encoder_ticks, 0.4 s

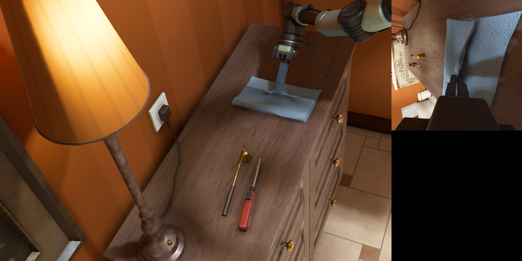R joints -7 57 88 46 -31 -101 -45, 537 1 36, 2 71 -70, -1 -70 -71, 3. Torso joints 728. Camera 129 1000 1039, 42 -55 -72, -88 -44 -18
1972,2696,3045,2571,1696,894,1533,3,728

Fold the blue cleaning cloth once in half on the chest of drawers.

2057,2698,2975,2528,1664,917,1518,0,728
